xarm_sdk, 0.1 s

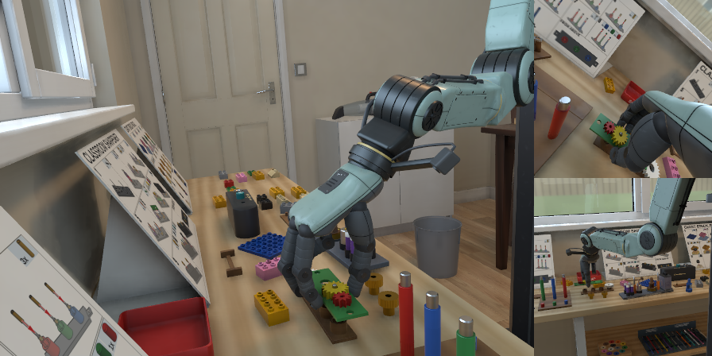R 669 114 57, 2 -1 -100, 97 -23 2, 36, tips 20 27 148, 30 83 150, 8 82 150, -13 51 68. Base. Camera 955 542 325, -42 -88 -21, -89 45 -9
arm.set_servo_cartesian([668.6, 114.5, 57.0, 178.7, 0.3, 76.4])
arm.set_gripper_position(266)
arm.move_thumb(20.1, 27.4, 148.4)
arm.move_index(30.1, 82.6, 149.8)
arm.move_middle(8.4, 82.4, 149.6)
arm.move_ring(-13.3, 51.4, 67.8)
base.move(0.0, 0.0, 0.0)

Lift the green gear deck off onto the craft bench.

arm.set_servo_cartesian([667.8, 114.2, 44.9, 178.6, 0.2, 76.4])
arm.set_gripper_position(153)
arm.move_thumb(19.4, 34.3, 147.4)
arm.move_index(29.6, 79.0, 149.2)
arm.move_middle(8.3, 80.2, 149.5)
arm.move_ring(-13.3, 50.6, 68.2)
